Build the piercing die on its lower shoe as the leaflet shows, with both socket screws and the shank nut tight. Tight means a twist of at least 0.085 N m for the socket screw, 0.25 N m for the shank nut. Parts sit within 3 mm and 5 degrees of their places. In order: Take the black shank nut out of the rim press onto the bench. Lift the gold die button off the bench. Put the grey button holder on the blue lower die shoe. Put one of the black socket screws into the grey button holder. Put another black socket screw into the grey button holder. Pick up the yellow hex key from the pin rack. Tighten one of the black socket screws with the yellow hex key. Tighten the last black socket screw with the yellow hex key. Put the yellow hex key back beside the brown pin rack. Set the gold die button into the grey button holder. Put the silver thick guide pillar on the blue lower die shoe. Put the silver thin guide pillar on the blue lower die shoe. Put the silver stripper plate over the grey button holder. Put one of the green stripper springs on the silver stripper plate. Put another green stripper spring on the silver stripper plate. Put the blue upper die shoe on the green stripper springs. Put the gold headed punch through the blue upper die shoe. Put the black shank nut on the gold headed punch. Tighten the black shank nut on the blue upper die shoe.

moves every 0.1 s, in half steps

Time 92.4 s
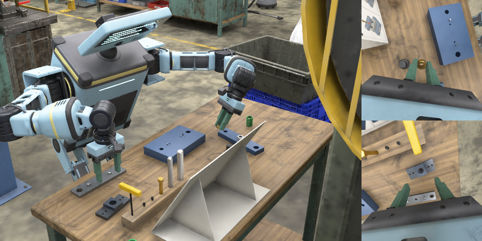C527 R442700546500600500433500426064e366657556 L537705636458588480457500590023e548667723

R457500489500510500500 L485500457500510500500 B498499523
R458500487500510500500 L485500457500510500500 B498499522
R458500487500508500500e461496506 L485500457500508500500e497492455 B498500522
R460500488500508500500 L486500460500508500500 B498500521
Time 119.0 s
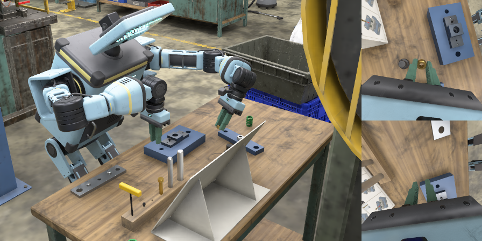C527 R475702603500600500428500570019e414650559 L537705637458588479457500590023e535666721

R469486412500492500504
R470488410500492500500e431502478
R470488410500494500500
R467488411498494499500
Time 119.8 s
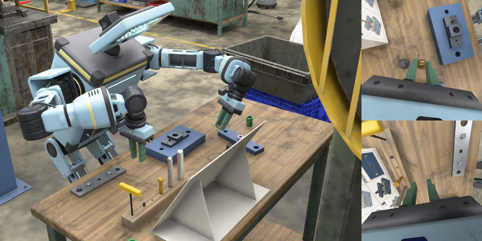C527 R463696563501600500421500561026e388654552 L537705637458588480457500590023e535666721

R513482410500498500496e504492502
R527480414
R534484417
R529514428
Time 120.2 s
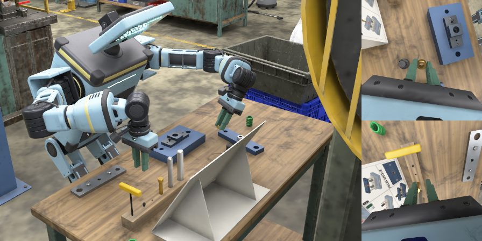C527 R469693544500600501421500561022e393652553 L537705637458588480457500590023e535665721

R522544442
R512574466
R503588486
R500584496
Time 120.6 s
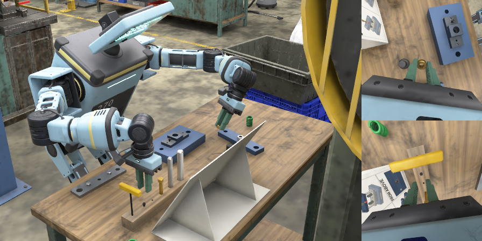C527 R471709537500600501420500561022e395658552 L537705637458588480457500590023e535665720

R498570499
R500550500e496512498
R500534500
R502522501
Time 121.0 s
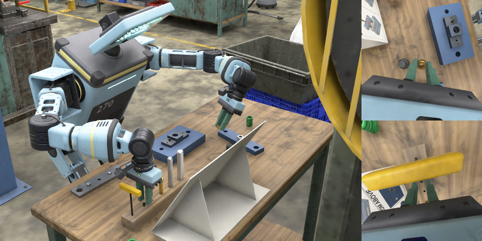C527 R471719537500600501421500561022e395662552 L537705637458588480457500590023e535666720

R500516500
R500512500
R500508500
hold
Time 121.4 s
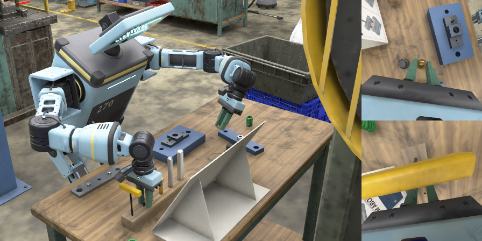C527 R471721537500600500421500561022e395663552 L537705637458588480457500590023e535666721

hold
hold
R500500500500500500478
hold
hold
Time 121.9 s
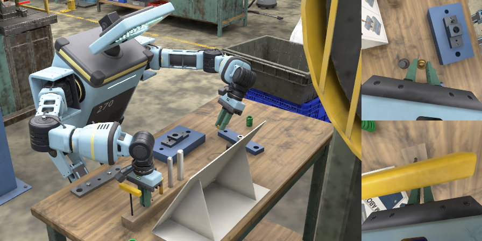C527 R471721537500600500421500561009e395663552 L537705637458588480457500590023e535666721

hold
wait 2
R500494500
R499488502
R499480502
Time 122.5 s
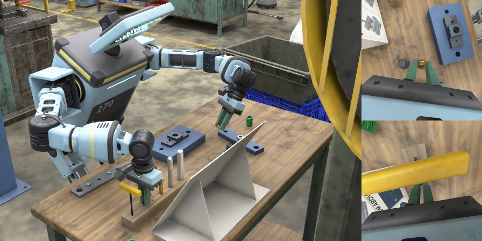C527 R471720537500600500421500561009e395663552 L537705637458588480457500590023e535666721

R500474500
R502466501
R503456503
R501434509
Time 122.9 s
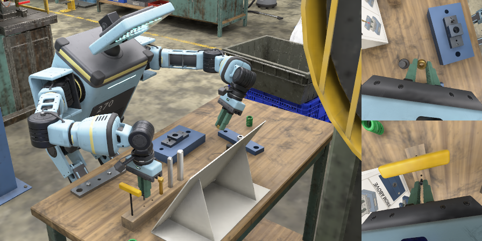C527 R471711538501600500421500561009e395660552 L537705637458588480457500590023e535666720

R495420517
R482438544
R468466569
R464488583e462490498
